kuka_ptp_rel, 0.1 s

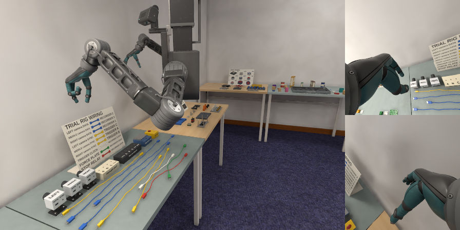R joints 111 89 -73 130 -89 91 -140, 399 -352 552, 0 0 -100, 100 0 0, 96, tips 15 -12 123, 21 106 124, 4 106 125, -13 107 122. L joints -3 69 41 120 76 -97 15, 416 482 491, 0 0 -100, -100 0 0, 17, tips 15 -25 124, 15 -68 125, 6 -44 74, -10 -40 66. Torso joints 495. Base. Camera -15 1303 681, 7 -95 -30, -100 -6 -4

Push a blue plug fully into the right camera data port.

L: GRIP(16.9)
SET_base({forward 0.4, left 0.0, turn_left 0.53})
